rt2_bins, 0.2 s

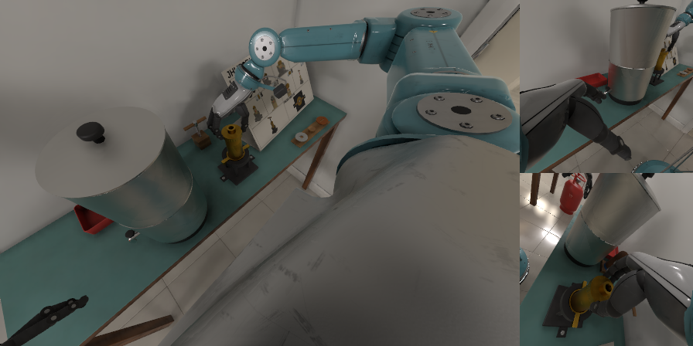R 438 -289 188, 0 0 -100, 47 88 0, 51, tips 16 14 124, 21 81 125, 4 80 125. L 313 205 152, -22 -63 -74, -94 33 0, 96, tips 15 12 123, 21 -106 124, 4 -106 125. Base. Camera 129 -52 569, 35 -40 -85, -76 -65 0

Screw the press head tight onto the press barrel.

0 128 128 128 128 129 64 161 128 128 128 128 128 128 128 128 128 128 128 128 128 128 128 0 128 128 128 128 128 128 128 128 128 128 128 128
